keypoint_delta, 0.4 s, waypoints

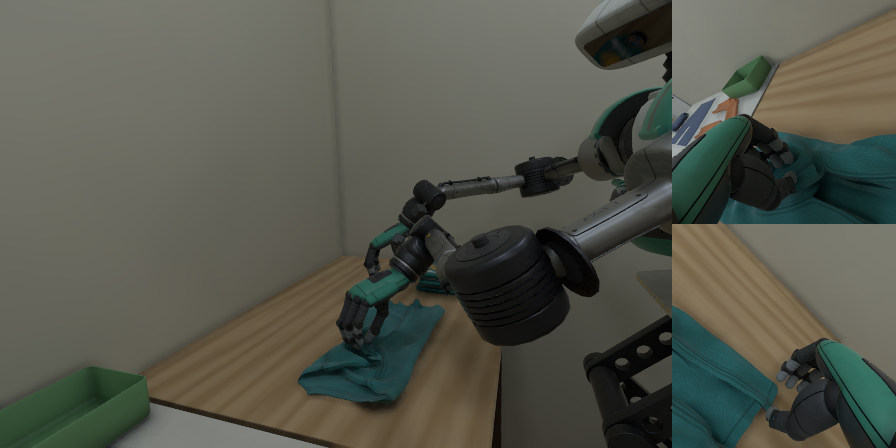R 107 284 975, -1 100 -1, -97 -1 24, 31, tips 15 24 124, 21 70 125, 4 70 126, -13 71 122, -28 73 109. L 30 318 712, -16 99 -5, 95 17 25, 11, tips 16 -37 122, 21 -61 124, 4 -65 124, -12 -65 122, -28 -67 109. Base. Camera 1160, -1 15 99, 100 6 0

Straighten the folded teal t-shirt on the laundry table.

R500500500504500498495500500t500499500i500500500m500501500r500500500l500500500 L499509500505501502497500499t500501501i500500501m500501500r500506500l500506500 B500500500
